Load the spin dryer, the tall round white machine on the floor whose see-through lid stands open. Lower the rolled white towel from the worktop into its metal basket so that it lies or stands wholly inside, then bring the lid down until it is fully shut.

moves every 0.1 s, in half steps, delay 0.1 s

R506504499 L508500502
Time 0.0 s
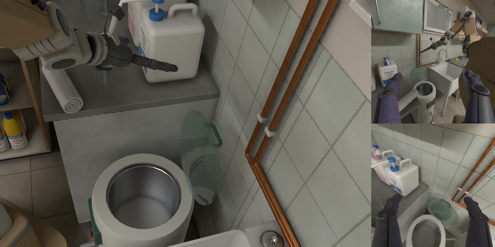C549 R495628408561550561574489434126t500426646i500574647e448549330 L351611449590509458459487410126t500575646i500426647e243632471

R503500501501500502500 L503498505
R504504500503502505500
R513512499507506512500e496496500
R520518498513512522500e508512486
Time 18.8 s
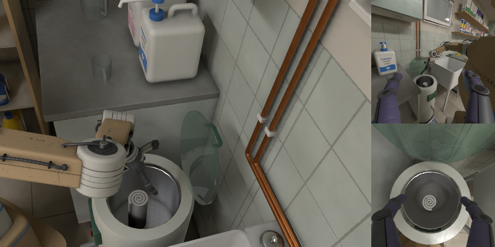C549 R502737402541590514535499406114t500435646i500565646e480647345 L351646449590508458459487410126t500575646i500426647e243669471

R563394523503504486500e501460509
R563394523503506486500
R563396523505506485500
R561400524504504488500
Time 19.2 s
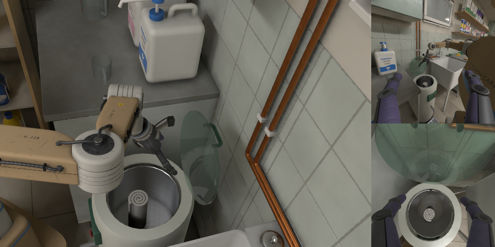C549 R514714406550585516532499405114t500435646i500565646e480640344 L351646449590508458459487410126t500575646i500426647e243669471

R567408525504502488500
R572424527503502489500
R579448527503504489500
R582470528502502492500
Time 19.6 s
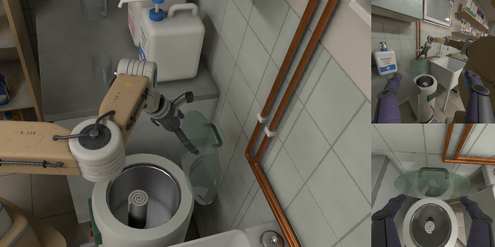C549 R528694411557580518530500405114t500435646i500565646e480635347 L351646449590508458459487410126t500575646i500426647e243669471

R578496525501502495500
R569516522
R558536519502500496500
R544546515
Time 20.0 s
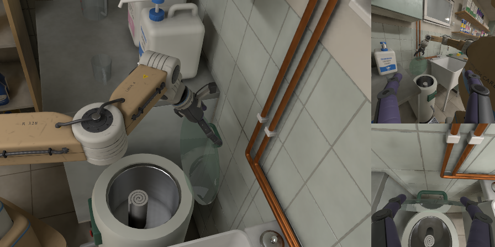C549 R543690415560578518529500404114t500435646i500565646e480634355 L351646449590508458459487410126t500575646i500426647e243669471

R533548513
R527542510
R516528507500500500500
hold
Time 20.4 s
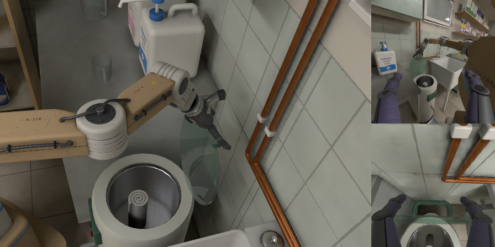C549 R550698418561577519529500404114t500435646i500565646e480638360 L351646449590508458459487410126t500575646i500426647e243669471

R505506501
hold
hold
hold
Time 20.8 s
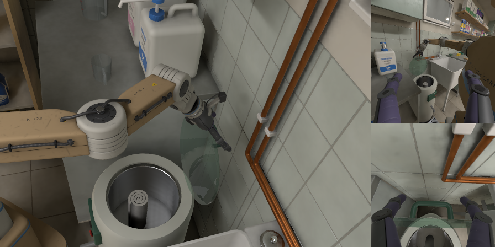C549 R550700418561577518529500404114t500435646i500565646e480638360 L351646449590508458459487410126t500575646i500426647e243669471

R505504504
hold
hold
R507504503
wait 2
R485508498
R461510493
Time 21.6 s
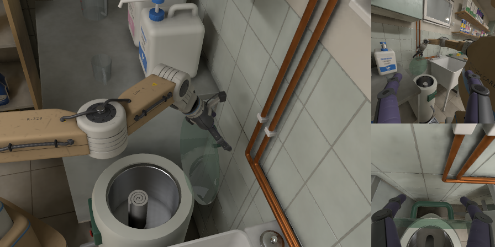C549 R550700418561577518529500404114t500435646i500565646e480638361 L351646449590508458459487410126t500575646i500426647e243669471

R442510486
R429512482
R418518477e500494458
R412524474i500498501e500494465
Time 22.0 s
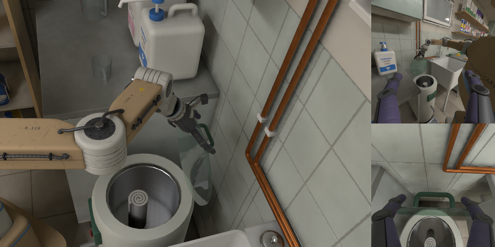C549 R536700415562576519529500404116t500435646i500567646e481639352 L351646449590508458459487410126t500575646i500426647e243669471

R408530471i500496501
R407536469i500496502
R409546468499500505500i500495502
R413554471e500494516
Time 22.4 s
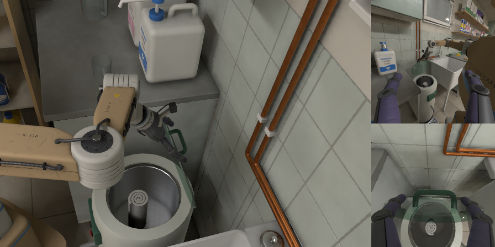C549 R516705409562576519529500404115t500435646i500566646e480639345 L351646449590508458459487410126t500575646i500426647e243669471

R418560472499500505500e503488533
R422564475497500507500e501486553 Le478496483
R426570474e501486572
R433574477497502507500t500500501i500501500
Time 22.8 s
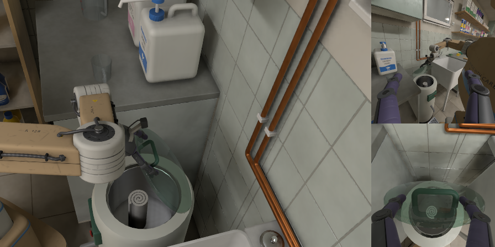C549 R498717403560578518529500404112t500435646i500563647e481639348 L351646449590508458459487410126t500575646i500426647e244670472

R440580478i500502499
R446582481499500505500
R457580484499500505500
R463582485
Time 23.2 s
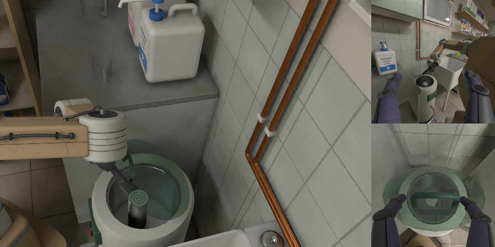C549 R484732399558580517528500404113t500435647i500564647e480643360 L351646450590508458459487410126t500575646i500426647e243669471

R472578489498500504500t500500499
R478576490498498504500
R486566492
R491560493500500504500
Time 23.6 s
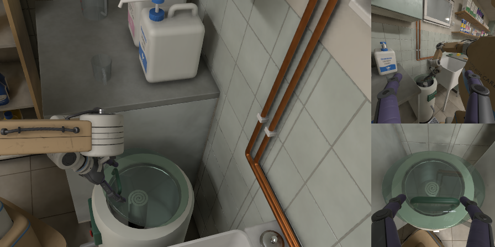C549 R477747397557581516528499404114t500435646i500565646e477653369 L351646450590508458459487410126t500575646i500426647e243669471

R497552495e489534509
R500548496e492536498
R502540496499498503500e489530497
R502536496e490526499
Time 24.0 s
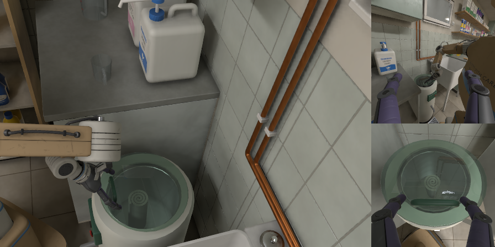C549 R474757396556581516528500404114t500435646i500565646e476660369 L351646449590508458459487410126t500575646i500426647e243669471

R505532497e491524496
R505528497e492522495
R508518498
hold
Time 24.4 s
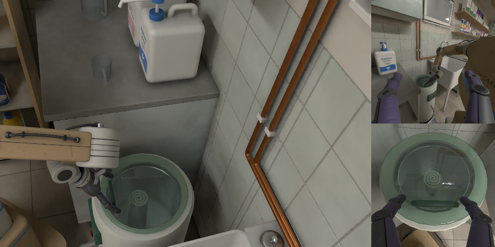C549 R473762396555582516528499404114t500435646i500565646e475664368 L351646449590508458459487410126t500575646i500426647e243669471

R509506499500500500500
hold
R508508498
hold
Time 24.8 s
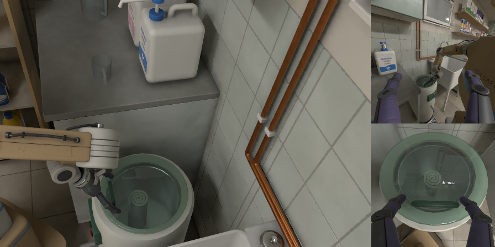C549 R474762396555582516528499404114t500435646i500565646e475664368 L351646449590508458459487410126t500575646i500426647e243669471

R508510498
R508512498
R508514498
R508514498
R508514498
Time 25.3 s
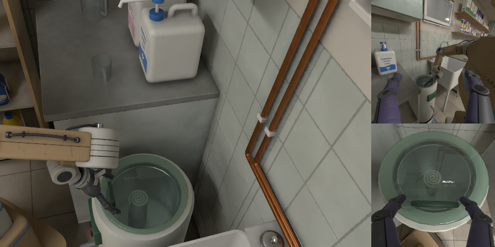C549 R473763396555582516528499404114t500435646i500565646e475665368 L351646449590508458459487410126t500575646i500426647e243669471

R508514498
R508514498
R508514498
R506514499
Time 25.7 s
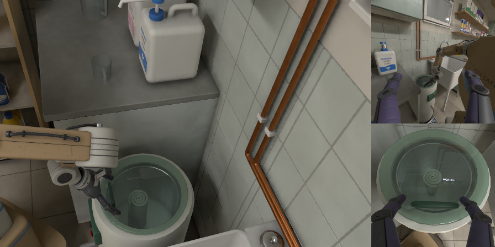C549 R474765396556582516528499404114t500435646i500565646e474665368 L351646449590508458459487410126t500575646i500426647e243669471

R508514498e498512497
R508506498e497508502
hold
hold
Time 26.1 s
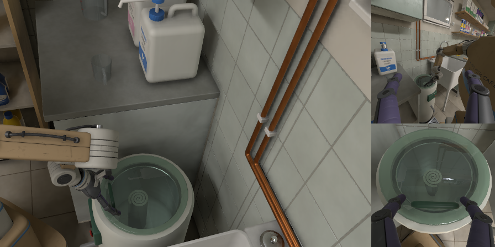C549 R473765395555582516528500404114t500434646i500565646e474665368 L351646449590508458459487410126t500575646i500426647e243669471

hold
hold
hold
R513492499
R519472500t500500501
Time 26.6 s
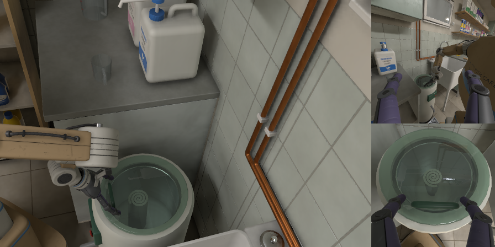C549 R474765396555582516529499404114t500434646i500565646e474665369 L351646449590508458459487410126t500575646i500426647e243669471

R527452502
R534438505502500499500
R539422507
R542416508501500497500
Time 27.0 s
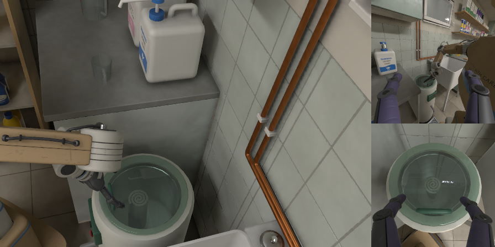C549 R477752397555582517529500404114t500434647i500565646e477659363 L351646449590508458459487410126t500575646i500426647e243669471

R541422506e506448510
R535440504501500497500e503446524
R525466503
Rt500500499
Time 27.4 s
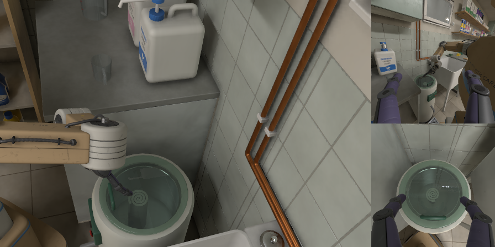C549 R483736398557580518530501404114t500434647i500565646e480649359 L351646449590508458459487410126t500575646i500426647e243670471

hold
hold
hold
hold
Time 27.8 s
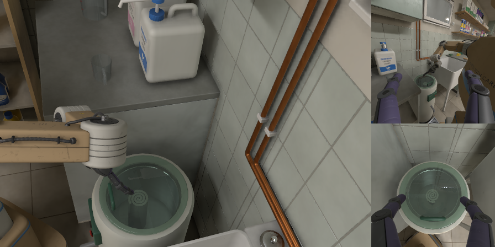C549 R483735398557580518529501404114t500434646i500565646e480647360 L351646449590508458459487410126t500575646i500426647e243670471

R509506499
R508506498
hold
hold
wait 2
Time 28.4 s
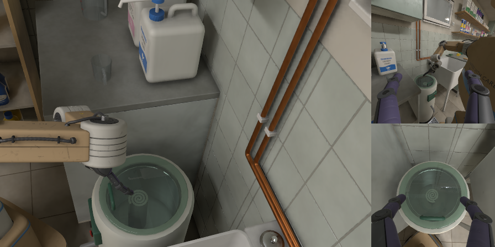C549 R483735398557580518529501404114t500434646i500565646e480647360 L351646449590508458459487410126t500575646i500426647e243670471

hold
hold
hold
hold
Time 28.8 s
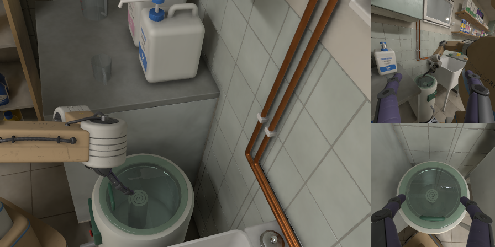C549 R483735398557580518529500404114t500434646i500565646e480647360 L351646449590508458459487410126t500575646i500426647e243670471

hold
hold
hold
hold
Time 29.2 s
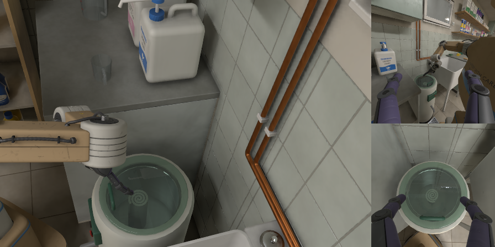C549 R483735398557580518529500404114t500434646i500565646e480647360 L351646449590508458459487410126t500575646i500426647e243670471

done
